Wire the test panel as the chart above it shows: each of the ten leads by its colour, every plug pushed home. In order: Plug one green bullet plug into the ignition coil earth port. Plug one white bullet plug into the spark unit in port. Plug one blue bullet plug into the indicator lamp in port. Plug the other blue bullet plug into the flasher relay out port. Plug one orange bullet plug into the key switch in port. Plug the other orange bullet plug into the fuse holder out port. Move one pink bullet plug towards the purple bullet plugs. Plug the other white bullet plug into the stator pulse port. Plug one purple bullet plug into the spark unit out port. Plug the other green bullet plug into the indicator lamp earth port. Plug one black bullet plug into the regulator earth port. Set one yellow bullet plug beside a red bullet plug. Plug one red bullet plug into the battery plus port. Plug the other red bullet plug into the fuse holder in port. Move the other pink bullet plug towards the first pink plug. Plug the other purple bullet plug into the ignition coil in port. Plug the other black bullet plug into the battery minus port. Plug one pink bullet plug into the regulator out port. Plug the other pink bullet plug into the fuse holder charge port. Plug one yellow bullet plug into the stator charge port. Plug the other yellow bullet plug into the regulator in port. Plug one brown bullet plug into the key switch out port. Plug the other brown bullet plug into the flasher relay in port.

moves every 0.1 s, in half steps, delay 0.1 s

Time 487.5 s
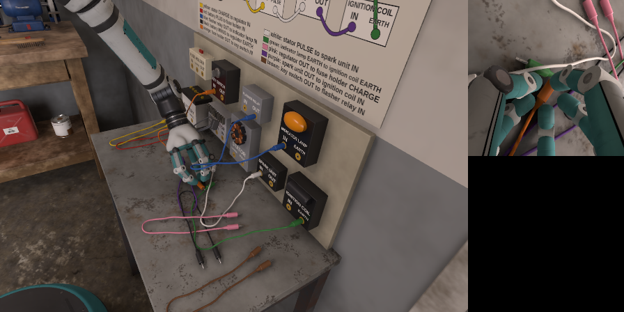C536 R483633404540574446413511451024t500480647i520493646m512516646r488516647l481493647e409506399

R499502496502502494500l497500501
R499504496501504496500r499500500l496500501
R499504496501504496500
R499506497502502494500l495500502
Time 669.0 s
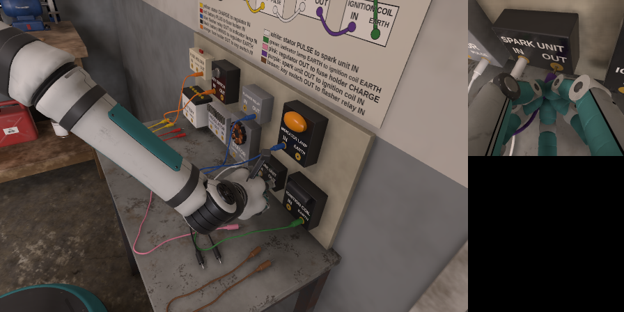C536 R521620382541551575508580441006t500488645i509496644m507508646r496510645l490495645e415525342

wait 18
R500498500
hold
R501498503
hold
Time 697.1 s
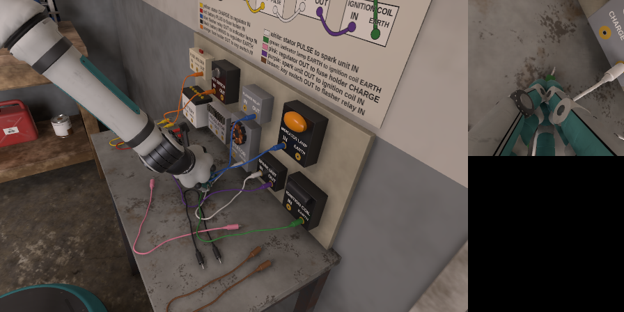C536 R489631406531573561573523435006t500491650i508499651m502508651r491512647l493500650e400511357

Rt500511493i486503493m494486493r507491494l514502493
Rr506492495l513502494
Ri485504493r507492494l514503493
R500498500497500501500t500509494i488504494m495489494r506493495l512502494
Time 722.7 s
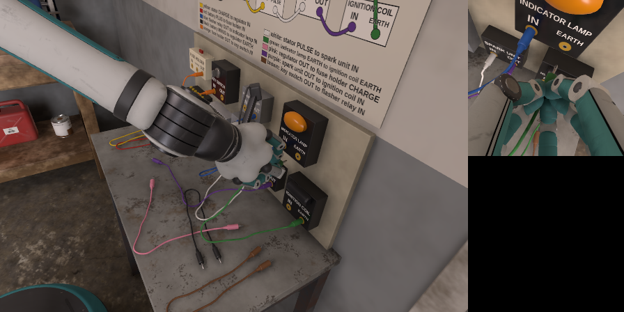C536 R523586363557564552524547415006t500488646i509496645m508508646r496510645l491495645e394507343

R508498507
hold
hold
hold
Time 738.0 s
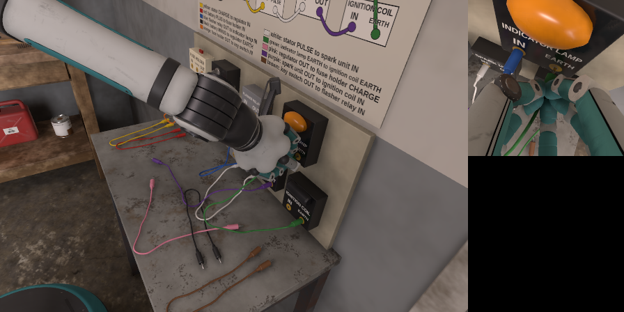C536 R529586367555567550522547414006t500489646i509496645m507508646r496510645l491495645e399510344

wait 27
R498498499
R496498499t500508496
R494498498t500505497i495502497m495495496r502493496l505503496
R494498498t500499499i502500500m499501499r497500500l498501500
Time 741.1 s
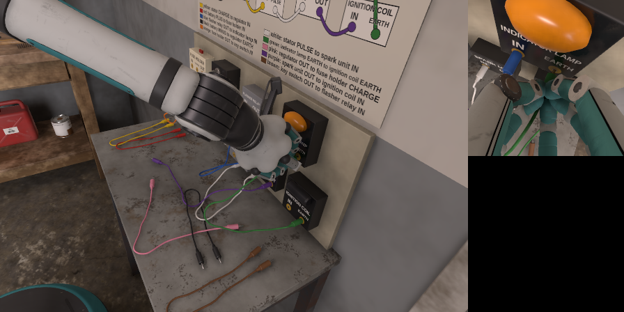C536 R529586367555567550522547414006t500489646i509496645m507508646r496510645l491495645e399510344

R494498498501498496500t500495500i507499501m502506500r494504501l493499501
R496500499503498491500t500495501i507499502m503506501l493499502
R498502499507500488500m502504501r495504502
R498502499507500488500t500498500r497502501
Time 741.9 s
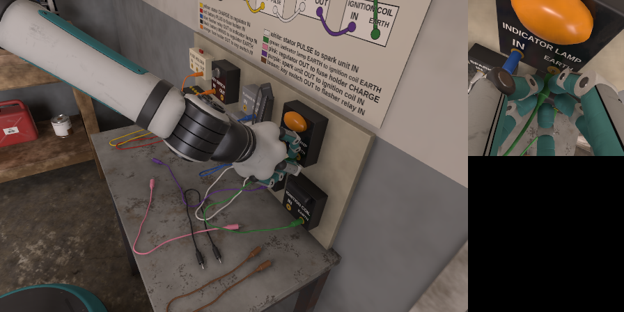C536 R529587367562557554528549417019t500482646i516495647m510514647r489514646l483494647e398509343

hold
Rt500503500i496501500m498497500r502498500l504502500
Rt500504500i495501500m497496500r503497500l505502500
Rt500504501i494502500m497496500l506502500
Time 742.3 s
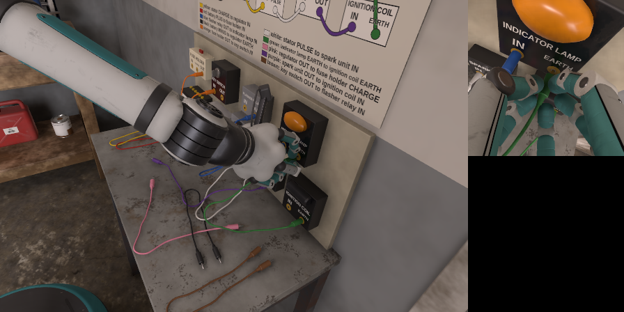C536 R529587367562556554528549417018t500483646i516495647m510514647r490514646l483494647e398509343

Rt500504500i494502500m497496500r503496500l501501499
Rt500505500i494502500m497496500r499500500
R498498499t500506500i492502501m497495500
Ri491503500m496493501
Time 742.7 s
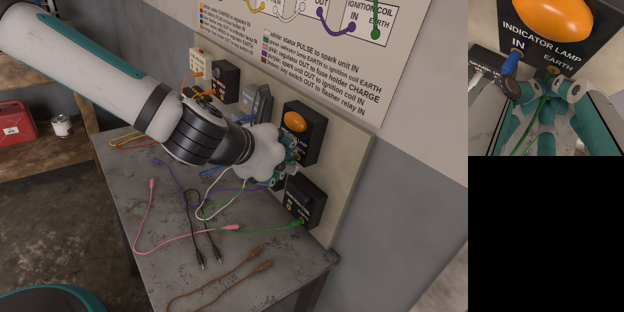C536 R529587366562556554528549417010t500488647i510497648m507510648r492512647l486495647e398509343

Rt500507499m495492501
Rt500508498i495501497m495491498
Rt500509498m498495497
Rt500510498i493501497m497493497r502498499l503501499
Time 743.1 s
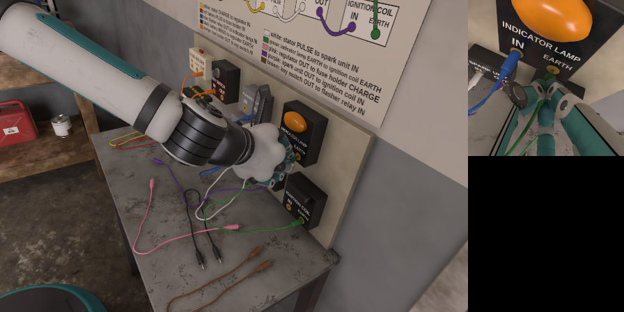C536 R529587366563556554528549417008t500491649i509498651m504509651r490514647l485495647e398509343

Rt500509495i486503494m494488494r505493496l508503496
Rt500510493i483504493m492485493r507491495l511503495
Rt500510493i483503492m492484492l510503495
Rt500511493i482504491m492483491r507490494l510504494
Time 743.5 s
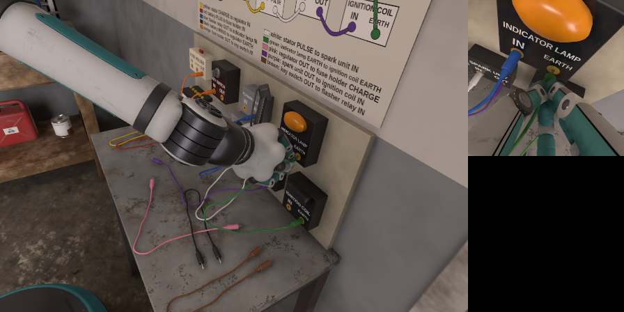C536 R529587366563556554528549417006t500492649i509499651m503509651r491513647l487495647e398509343

Rt500512493i481504490m491483490r507490494l511505494
Rt500513493i480505489m490482490r508489493l512505493
Ri479505489m490481489l513505493
R499496502499500504500t500513493
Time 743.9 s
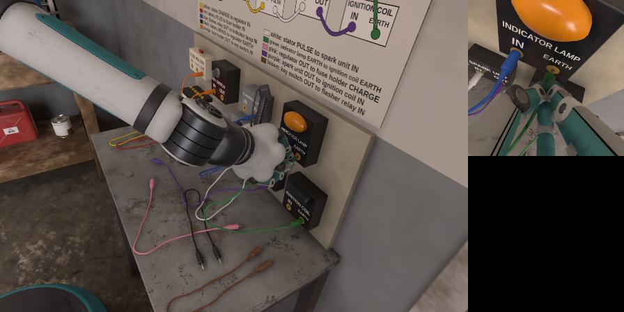C536 R529587366563556554528549417005t500493648i508499651m502508651r491512647l488495646e398509343

R499496502496500505500r509489492
R499496502496500505500t500512494i482504491m492483491r508490494l511505494
R501496503498500506500t500511494m493484492r507491495l510505495
R502498505t500510495i485503493m494485493r506493496l508504496
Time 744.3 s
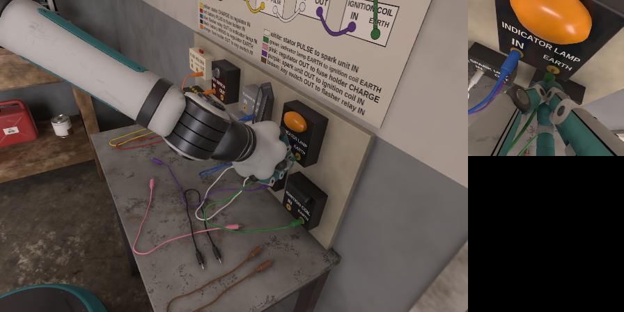C536 R529586366561559553527548416005t500493649i508500651m502508651r491512647l488495647e398509343

R504498506t500510494i484503492m493485492r507492494l509504495
R506500506t500511493i482503491m493484491r508491493l510505494
R508500507t500512493i481504490m492482490r509490493l512505493
R508500507t500513492i480504489m491481489r509489492
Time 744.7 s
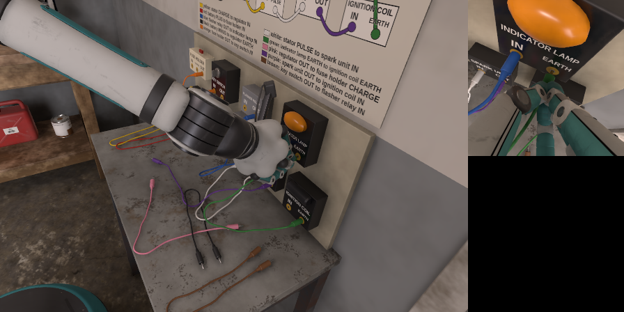C536 R530586367560560553526548416005t500493648i508500650m501509651r490512647l488495647e399510343

R510500508t500513493m491480489l512506493
R510500508
R511500510
R515500512
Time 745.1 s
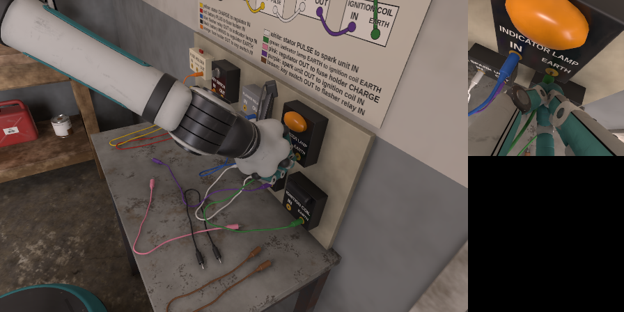C536 R530586367560560553526548416005t500494648i507501650m500509651r490512647l489494646e399510343

hold
Rr511489492
hold
hold
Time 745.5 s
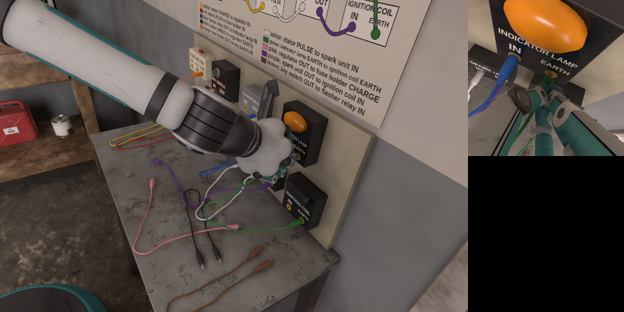C536 R531586367559561553526548416004t500495648i507502650m499508650r488511647l488494647e400510344

hold
R511500510
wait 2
R511500510
hold
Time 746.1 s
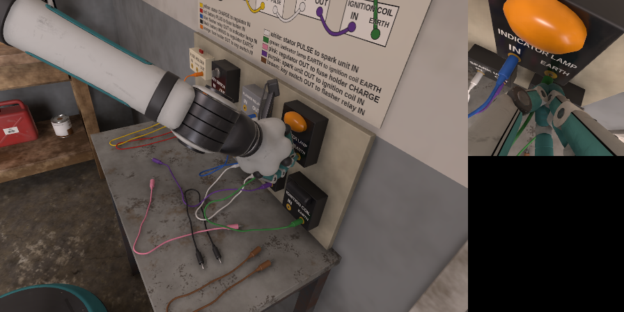C536 R531586367559561553526548416004t500495648i507502650m499508650r488511647l487494647e400510344

hold
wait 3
R512500509
hold
hold
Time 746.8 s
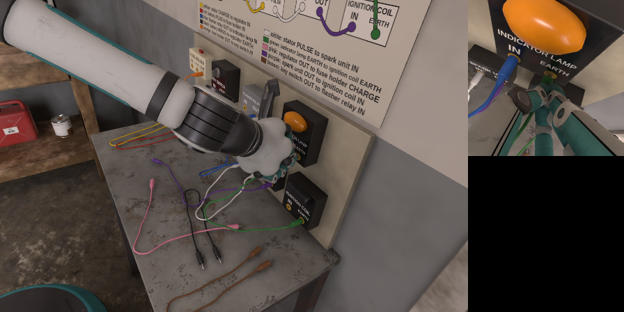C536 R531586367559561553526548416004t500495648i507502650m499508650r488511647l487493647e400511344

R508500507
hold
hold
R508500507
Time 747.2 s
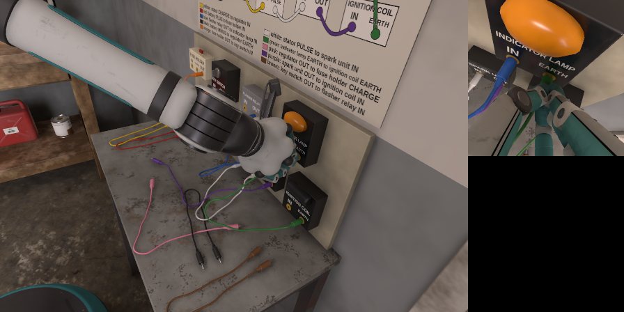C536 R531586367559560553526548416004t500495648i507502650m499508650r488511647l487493647e400511344

R510498508
R511498506
R512498507
hold
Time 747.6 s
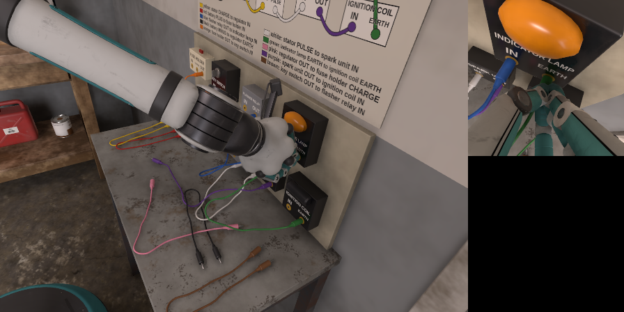C536 R532585367559561553526548416003t500495648i507502650m498508650r488511647l487493647e400511344

hold
R510500508
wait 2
R507500505
R503500503
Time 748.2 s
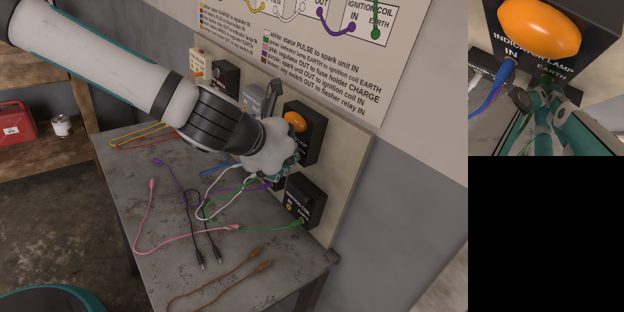C536 R532585367559561553526548416003t500496647i507503650m498508650r488511647l487493647e401511344

R499498502
R498498499
R494498498
R492498497
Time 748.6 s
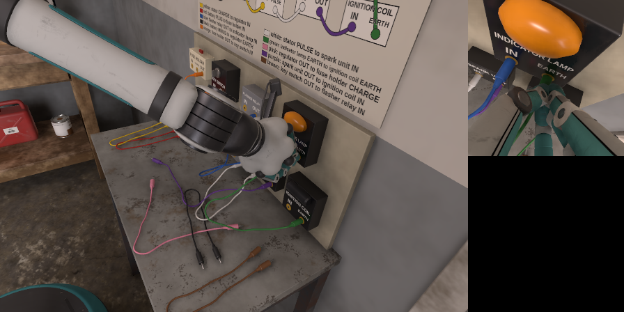C536 R532585367560560553526548416003t500496647i507503650m498507650r488510647l487492647e400511344

Rt500509494i482501491m495484492r510492494l511507493
Rt500508496i484500493m497486494r509493495l508507495
Rt500508495i483501492m496485493l509507494
Rt500509495i482501491m495484492r510492494l510507494
Rt500510494i481502490m494485491r510491493l510507493
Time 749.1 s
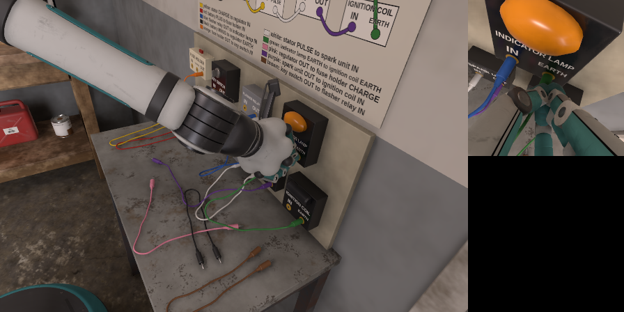C536 R531585367560560553526548416002t500495647i508502650m498507649r488510647l489492647e399510343

Rt500504496i487500494m497491495r508495495l506506495
R495498496t500501498i492499495m501495497r508495498l506506498
R491494495t500494499i504495498m508505500r505499500l501504500
R490490492t500497500i500496496m505501497r506497500l503505500
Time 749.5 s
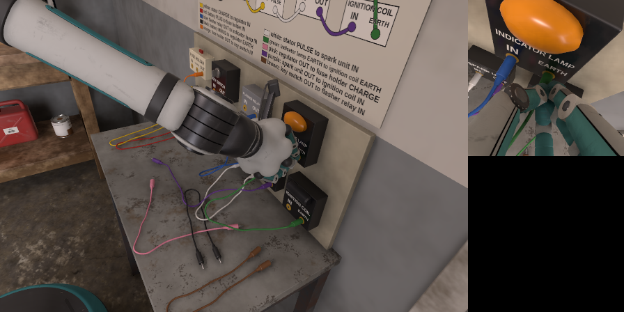C536 R531586367560560553526548416002t500494647i510500651m500506649r490510647l490492647e399510343

R489482490t500495500i500497496m506504498r503499499l499503499
R488478487t500492501i502497497m506506499r500502499l496502499
R484476486t500489501i505497498m507509501r497506499l493500499
R476480483498500499500t500488500i508497498m507510500r495508499l491498499
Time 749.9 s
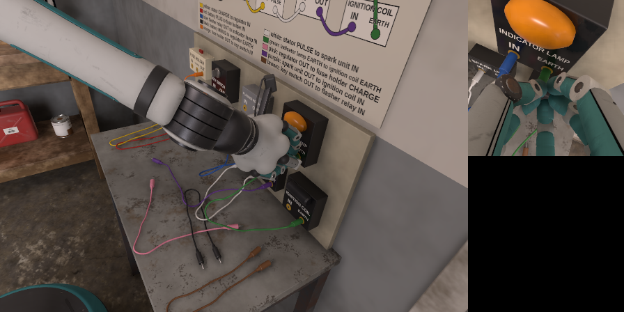C536 R529582364560560553526548416010t500487647i514496647m507510646r491511647l487495647e397509343

R461484478497500497500i508498500m505507500
R447484475496500492500
R445492476498506495500
R450500480501516498500
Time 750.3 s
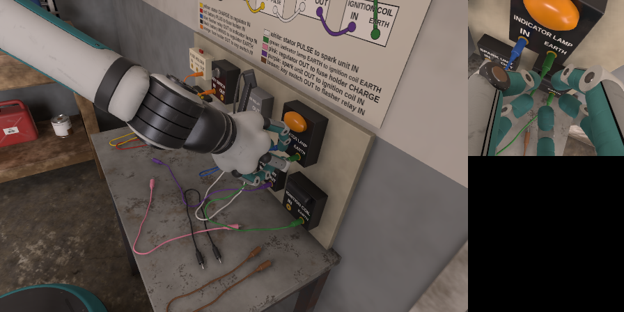C536 R520579359563559551527545415029t500477646i521493647m513518646r487518646l479493646e389504342

R459506483502524501500
R464510483503530503500
R466512483505534504500
R466512483505536504500
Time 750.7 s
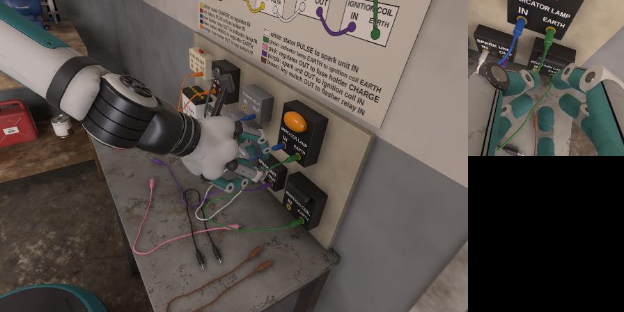C536 R512581355571558540510548413030t500477646i522493647m513518646r487518646l479493646e379499344

R466512483503536503500
R464514481503534503500
R465520485502534505500
R468526488502534505500
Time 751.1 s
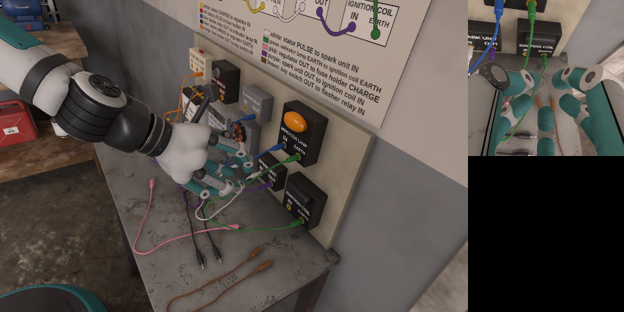C536 R504584351578559521485550415030t500477646i522493647m513518646r487518646l479493646e369496346

R469530493502534507500
R470534494501534509500t500498500i502499500m502502500r499502500l498499500
R474536495499534508500t500497500i503499500m502503500r498503500l497499500
R475538493499534508500t500498500i502499500m501502500r499502500
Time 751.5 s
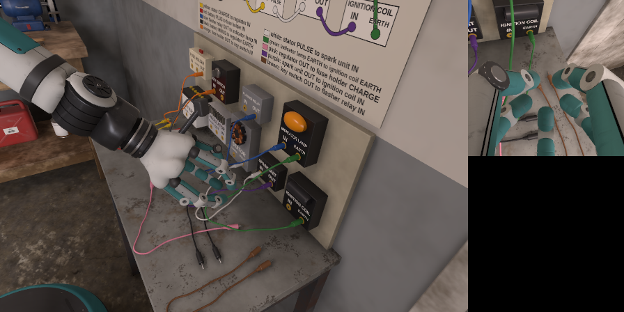C536 R498591348577563502461550423032t500476646i523493647m514519646r486519646l478493646e365495348

R475538493497534509500t500496500i504498500m503504500r497504500l495499500
R475536493497534509500
R475538498496534511500i503499500
R477538498496534511500
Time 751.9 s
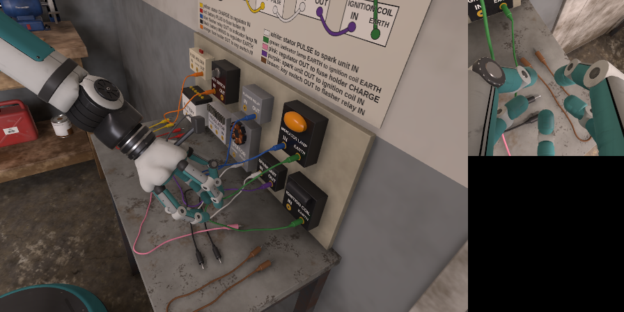C536 R492600346571568482439545435041t500472646i527491647m517523646r483523646l473492646e367495350

R485540501494532511500
R490542503493532512500
R494544506491532512500
R493542508491532512500
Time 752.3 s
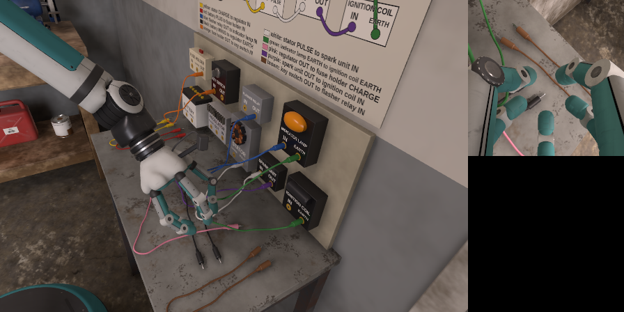C536 R489609346557573462421536451042t500471646i528491647m517524646r483523646l472491646e375498354

R495542509491532512500
R497540508490532509500
R497538508490530509500
R495532507493526508500
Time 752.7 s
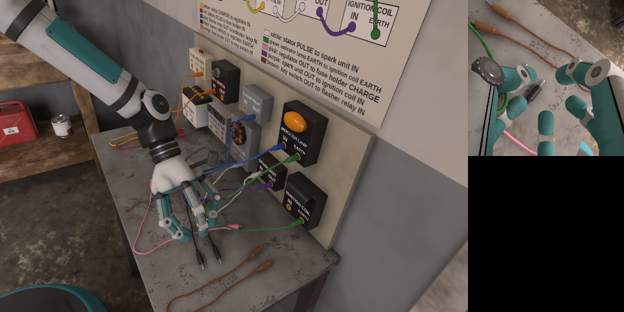C536 R488619348540573445409527469042t500471646i528491647m517524646r483523646l472491646e388504360

R494522504495518507500
R496514501496512505500
R497506501
hold
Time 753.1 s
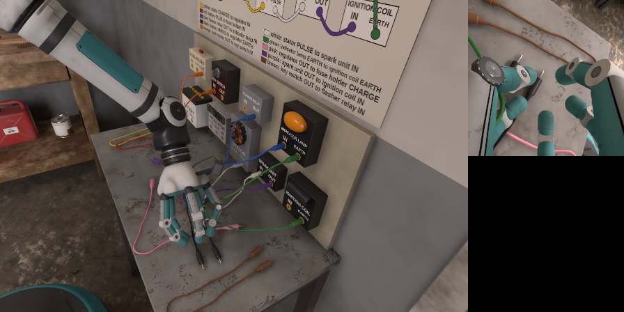C536 R487624349529573438404521480042t500471646i528491647m517524646r483523646l472491646e396509364

hold
hold
R499500497500502500500t500503500i496501500m498498500r502498500l503500500
R499506496t500504500i495502500m497496500r503496500l504501500
R501510496500502500500t500504500i495502500
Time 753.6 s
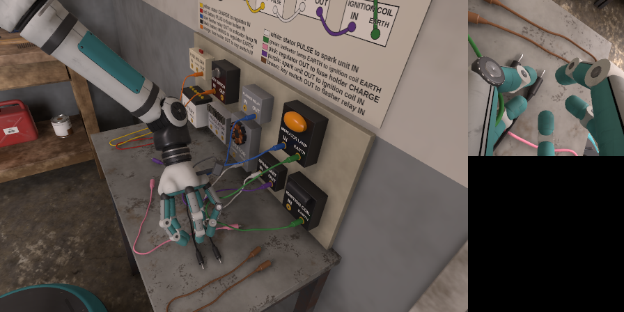C536 R487624349529573438404521481041t500472646i527491647m517523646r483523646l473491646e396510365

R501510496500502500500t500504500i495502500m497496500r503496500l504501500
R501508496500502500500t500504500m497496500r502496500l504501500
R501508496500502500500t500499500i498500499m500499500r500499500l501500500
R499508497t500503499i493502497m497495498r503495498l505502498
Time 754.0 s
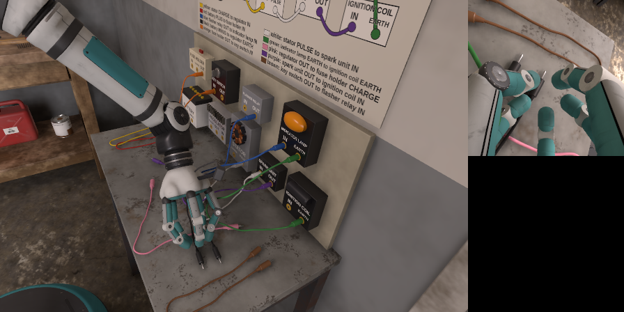C536 R487626348527573437404521482030t500477646i521493647m513519647r487519647l477492646e398511365

R499510497500502500500t500501500i499500500m499499500r501499500l501501500
R499510496i499501499m499499499r502499499l501501499
R499508496501502498500t500503499i495502498m496495498r504495498l505502498
R499508497t500500501i502499501m500501501r500501501l499500501
